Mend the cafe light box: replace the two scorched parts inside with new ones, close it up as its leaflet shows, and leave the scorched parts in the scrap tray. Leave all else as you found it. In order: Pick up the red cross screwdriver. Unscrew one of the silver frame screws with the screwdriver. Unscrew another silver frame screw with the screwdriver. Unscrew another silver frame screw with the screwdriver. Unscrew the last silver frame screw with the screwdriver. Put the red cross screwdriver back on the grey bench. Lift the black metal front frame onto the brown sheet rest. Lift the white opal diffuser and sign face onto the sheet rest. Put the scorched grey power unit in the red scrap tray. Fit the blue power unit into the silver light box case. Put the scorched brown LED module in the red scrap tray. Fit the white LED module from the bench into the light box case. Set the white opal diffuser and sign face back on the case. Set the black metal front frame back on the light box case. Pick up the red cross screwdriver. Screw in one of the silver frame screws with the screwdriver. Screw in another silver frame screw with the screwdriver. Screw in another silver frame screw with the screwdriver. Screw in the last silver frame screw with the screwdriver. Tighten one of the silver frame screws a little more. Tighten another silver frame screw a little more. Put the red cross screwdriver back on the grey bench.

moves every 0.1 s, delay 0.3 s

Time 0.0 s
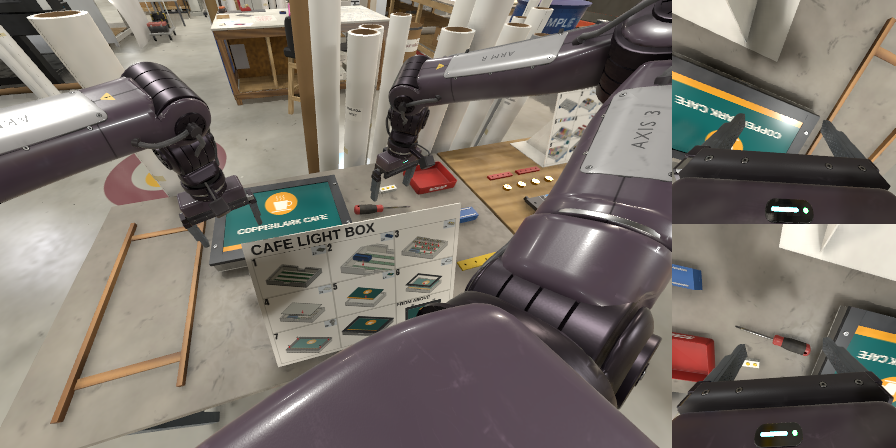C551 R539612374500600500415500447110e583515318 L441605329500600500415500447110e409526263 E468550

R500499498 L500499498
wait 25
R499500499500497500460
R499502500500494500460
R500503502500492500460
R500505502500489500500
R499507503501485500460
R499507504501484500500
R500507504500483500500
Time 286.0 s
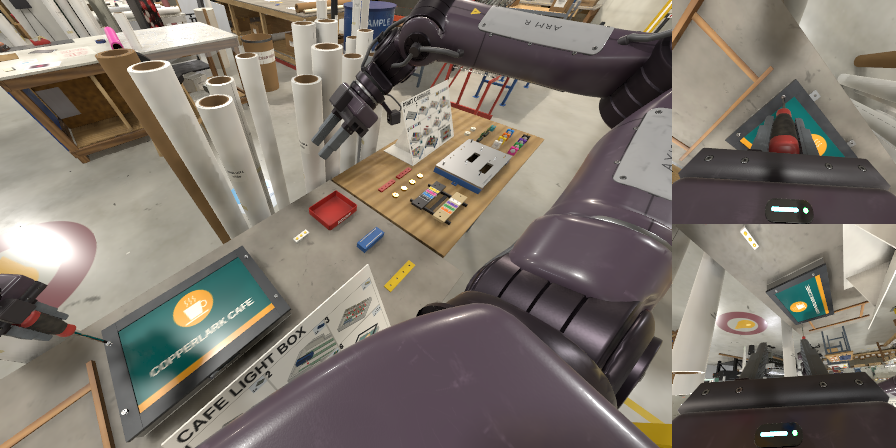C551 R490569360433570477532500405046e592522316 L355624283500600500526499597029e379532215 E468550

L501499498501551500500
L501499499500551501500e500501504
L501499499500548501500
L501499498500542500500
L501499498500535500500e500502503
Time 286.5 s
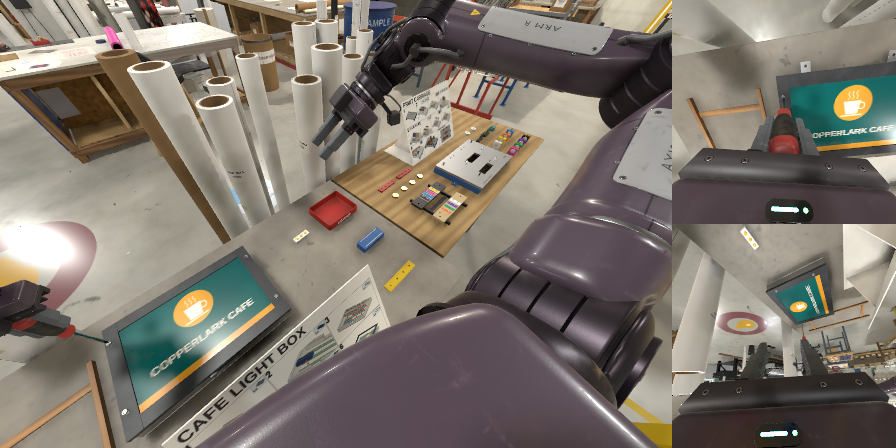C551 R490570360433570477532500405046e592523316 L355624283500600500595500532029e379532215 E468550

L501499498500528500500
L501499498500519500500
L501499499500512500500
L501499499500506500500
L500499499
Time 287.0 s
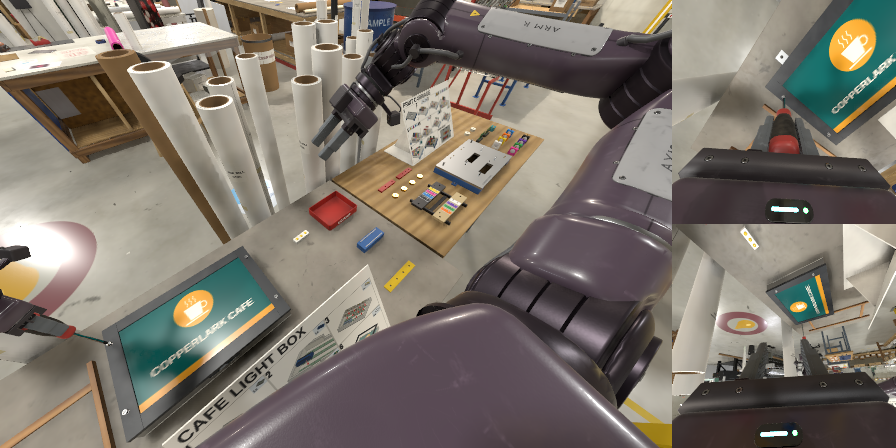C551 R490570360433570477532500405046e592523316 L356625283500600500596500473029e379531215 E468550

hold
L501499498500500500500
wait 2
L500501499
L501502499
L501503498
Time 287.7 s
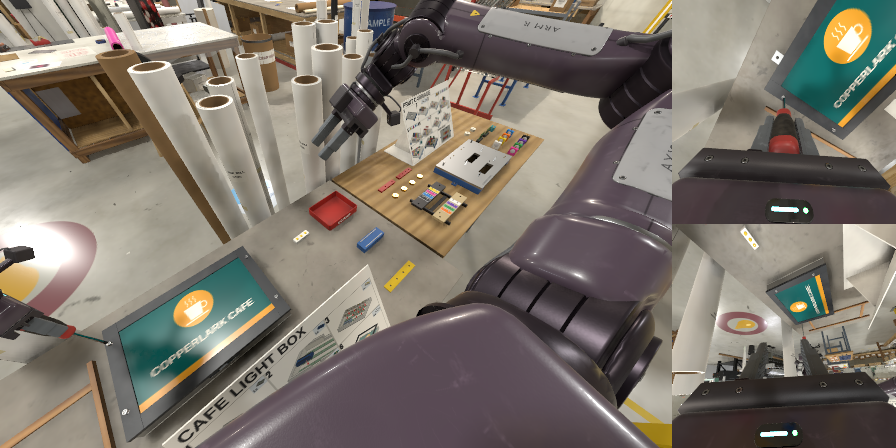C551 R490570360433571477532500405046e592523316 L356625283500600500594500467029e379531215 E468550

L501503498
L500503499
L501503499
hold
L500503499500496500500
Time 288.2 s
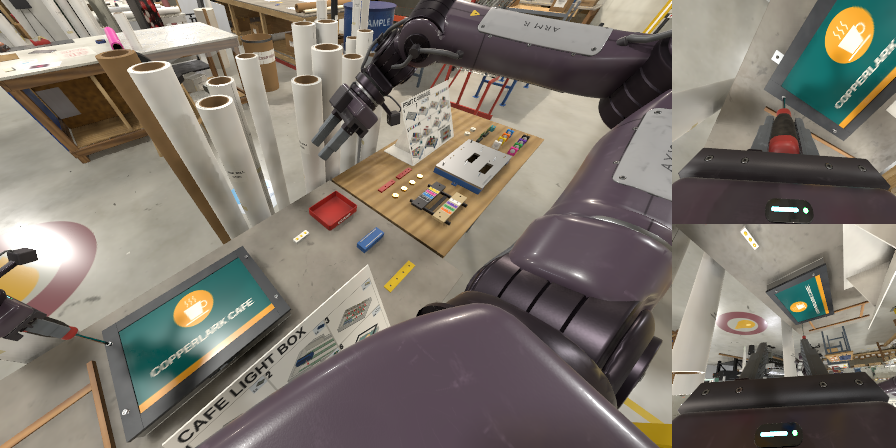C551 R490570360433570477532500405046e592523316 L355626283500600500594500467029e378532215 E468550

L500502499500490499500
L500502499501483499500
L500503499501476500500
L501503499500468500500
L501503498500461500500
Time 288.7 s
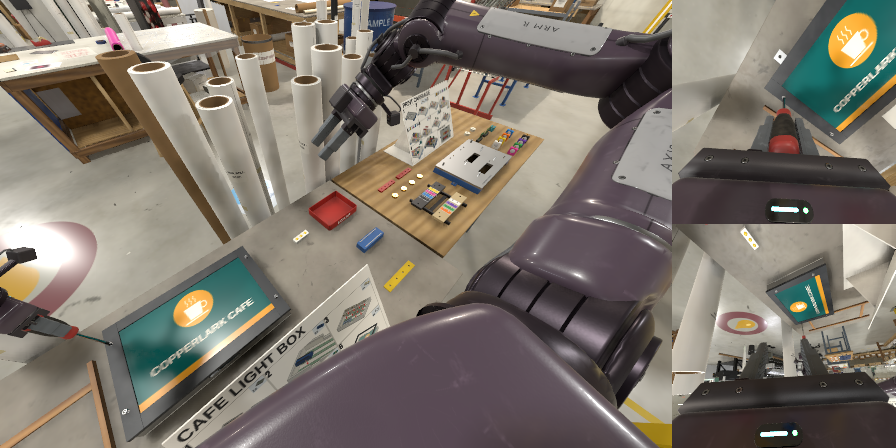C551 R490570361433570477532500405046e591523316 L355626283500600500598500481029e378533216 E468550

L500502498501455500500
L500502498501450499500
L500502499500448499500
L500502499500448500500
L500502499500448500500e499505502
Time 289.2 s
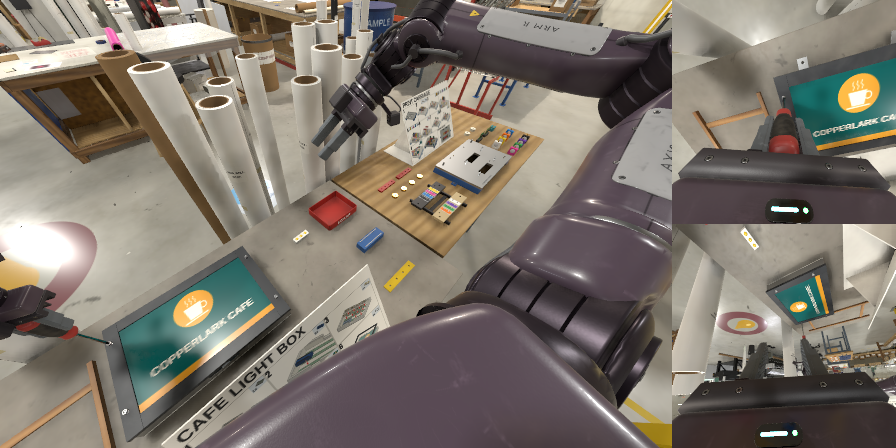C551 R490570361433570477532500405046e591523316 L355626283500600500584500554029e377537214 E468550

L500502498501448500500
L500502498501448500500e500502502
L500502499500448500500
L500502499500448500500e501502504
L500502499500448500500e501498504
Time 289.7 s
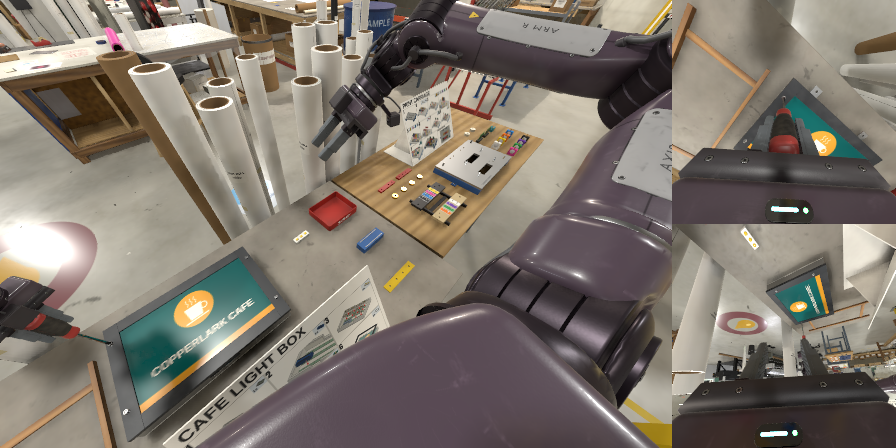C551 R490570361433570477532500405046e591523316 L355627283500600501502499600029e376540214 E468550

L500502499500448500500
L500501498500448500500e500503502
L499502498501448500500e501499502
L499502498501447500500
L500501498500448500500e499503502
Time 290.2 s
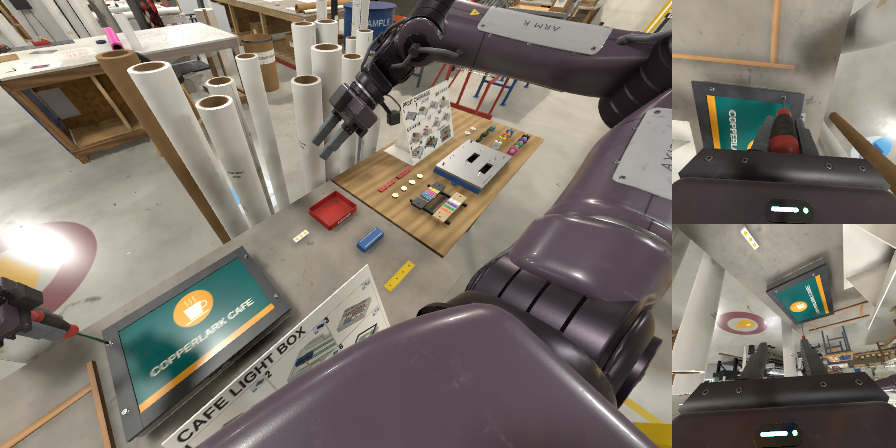C551 R490570361433570477532500405046e591522316 L355626283500600500418500557029e377539215 E468550

L500501498500448500500e500499502
L500501498500448500500
L500501498500449500500e500502502
L500502498500452500500e501497502
L500502498500457500500
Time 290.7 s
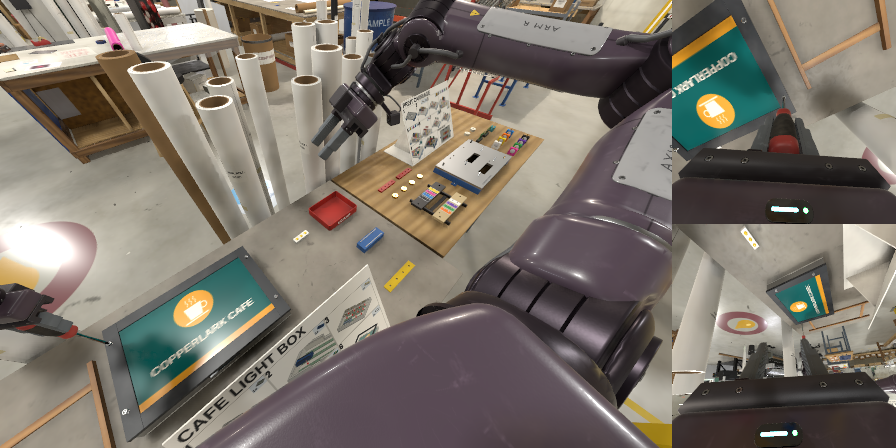C551 R490570361433571477532500405046e591523316 L355626283500600500407500463029e376539214 E468550

L501502498500465500500
L500502498500472500500
L500502498500480500500
L501502498500487500500
hold
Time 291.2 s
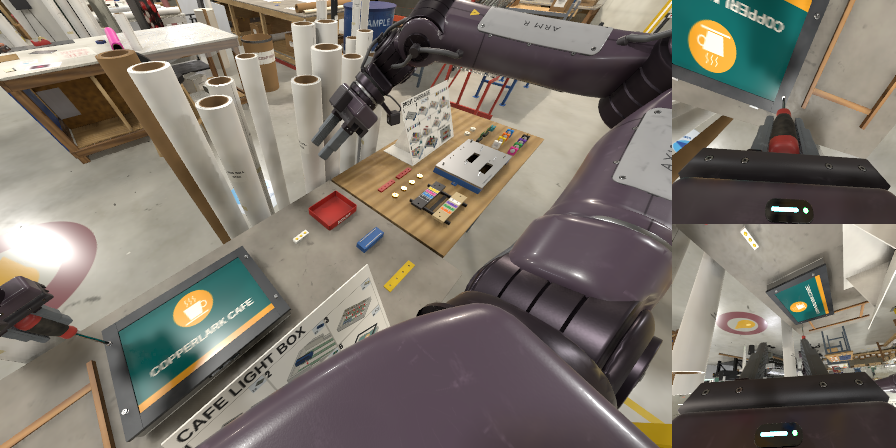C551 R490570361433570477532500405046e591522316 L355626283500600500459500409029e376540214 E468550

hold
L500502499500500500500
hold
Re498495502 L500501498e500497504
L500498498
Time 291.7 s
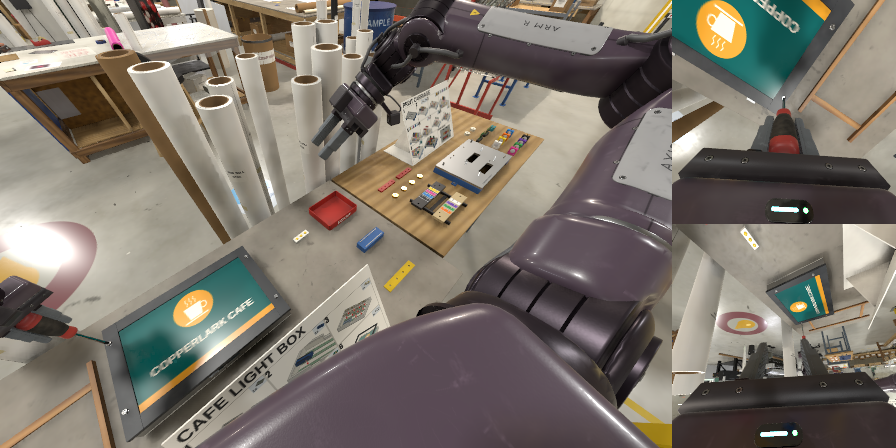C551 R490570361433570477532500405046e591522316 L355626283500600500467500406029e376541214 E468550

L500495498
L500490498
L501486499e502492503
L503487500
L505489502e502491507
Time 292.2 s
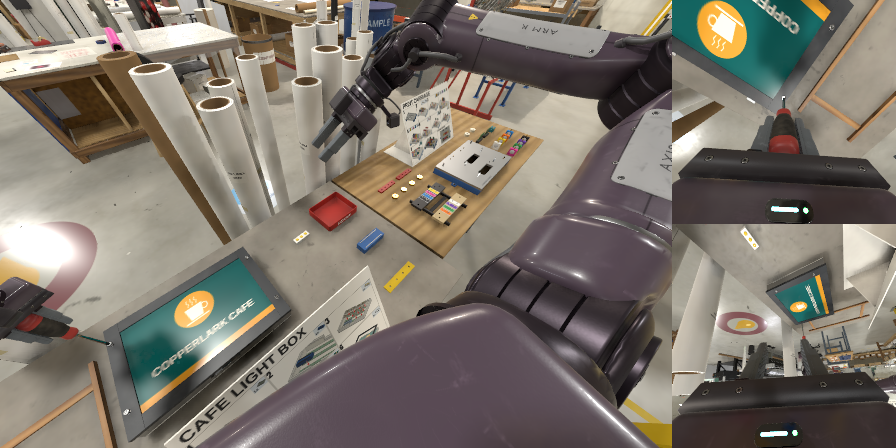C551 R490571360433571477532500405046e592523316 L355626282500600500467500406029e377540213 E468550

L507487505
L510483507e504487509
L516479509
L523478511
L530482512502502499500
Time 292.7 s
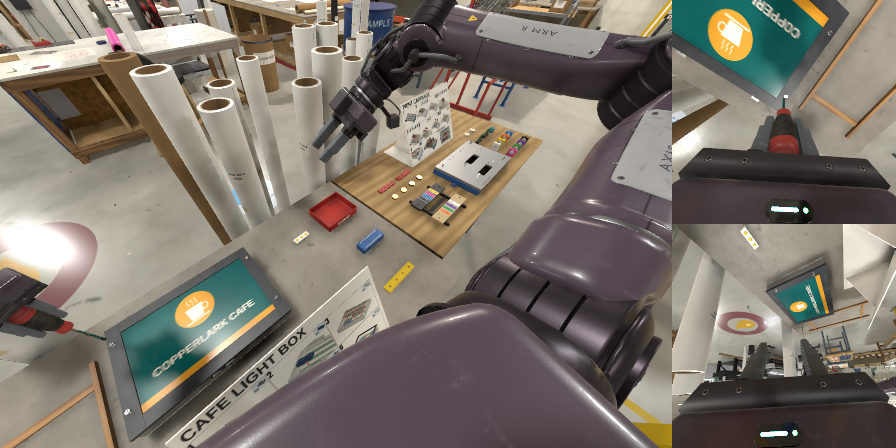C551 R490572360433571477532500405046e592523316 L358619285500600500467500406029e378535214 E468550

L534487513504504497500
L534493512507506494500
L533497511510509492500
L533499511511511492500e497506488
L536499512512511492500
